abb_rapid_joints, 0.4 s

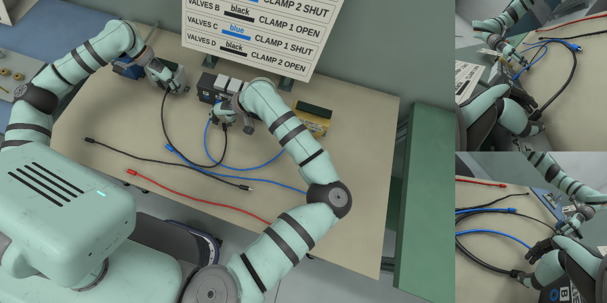R joints 95 59 -64 92 137 -77 -17, 557 -85 41, -1 0 -100, 1 100 0, 25, tips 13 20 104, 20 58 105, 6 58 105. L joints 92 54 -57 72 142 -93 -26, 616 134 45, 0 0 -100, 2 100 0, 25, tips 13 -21 105, 20 -58 105, 5 -58 105. Torso joints 127. Base. Camera 228 -218 687, 35 12 -93, 33 -94 0
T_ROB_R: MoveAbsJ [95.0,58.7,-64.2,91.8,136.9,-77.5,-17.3], vmax, fine, tool0;
T_ROB_R: g_MoveTo 25.4;
T_ROB_R: Set_thumb [12.8,20.2,104.3];
T_ROB_R: Set_index [19.8,58.3,105.0];
T_ROB_R: Set_middle [5.8,58.2,105.1];
T_ROB_L: MoveAbsJ [92.5,54.0,-56.7,72.4,142.3,-92.9,-26.4], vmax, fine, tool0;
T_ROB_L: g_MoveTo 24.9;
T_ROB_L: Set_thumb [12.9,-20.6,104.6];
T_ROB_L: Set_index [20.3,-57.9,105.5];
T_ROB_L: Set_middle [5.1,-58.2,105.3];
Set_torso [127.4];
Set_base [0.0,0.0,0.0];

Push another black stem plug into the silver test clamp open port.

T_ROB_R: MoveAbsJ [98.8,58.6,-63.4,89.2,140.9,-81.9,-15.3], vmax, fine, tool0;
T_ROB_R: Set_thumb [13.0,20.2,104.3];
T_ROB_R: Set_index [19.8,58.2,105.0];
T_ROB_R: Set_middle [5.8,58.3,105.2];
T_ROB_L: g_MoveTo 24.6;
T_ROB_L: Set_thumb [12.9,-20.3,103.8];
T_ROB_L: Set_index [20.4,-58.6,104.7];
T_ROB_L: Set_middle [5.1,-58.0,105.6];
